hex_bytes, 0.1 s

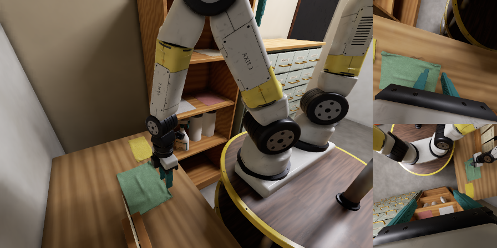R 219 5 712, 0 100 0, -86 0 -51, 110. L -73 525 429, 0 100 0, 55 0 -83, 38. Camera 1363, 1 53 85, 100 -1 0

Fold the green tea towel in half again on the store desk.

80080080080080080000080B803867800800800A78
